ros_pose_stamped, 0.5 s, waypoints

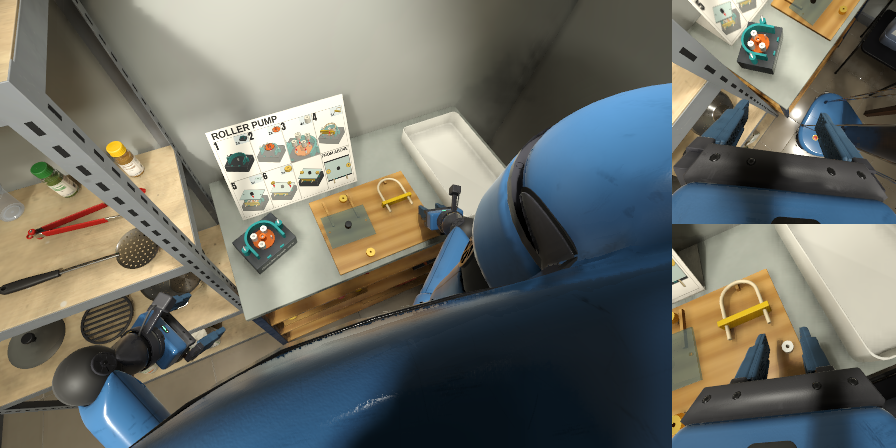R 381 -528 76, 68 -24 -70, -34 -94 -1, 44. L 336 154 255, 32 -48 -82, -92 -36 -15, 94. Camera 87 -31 912, 41 -22 -88, -48 -88 0
right_pose: {position: {x: 0.3810, y: -0.5281, z: 0.0760}, orientation: {x: 0.907, y: -0.160, z: 0.385, w: 0.064}}
right_gripper: {position: 0.0437}
left_pose: {position: {x: 0.3356, y: 0.1543, z: 0.2553}, orientation: {x: 0.774, y: -0.558, z: 0.282, w: 0.105}}
left_gripper: {position: 0.0940}

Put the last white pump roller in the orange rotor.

right_pose: {position: {x: 0.3836, y: -0.5295, z: 0.0648}, orientation: {x: 0.907, y: -0.160, z: 0.384, w: 0.065}}
right_gripper: {position: 0.0367}
left_pose: {position: {x: 0.3355, y: 0.1547, z: 0.2553}, orientation: {x: 0.774, y: -0.558, z: 0.282, w: 0.105}}
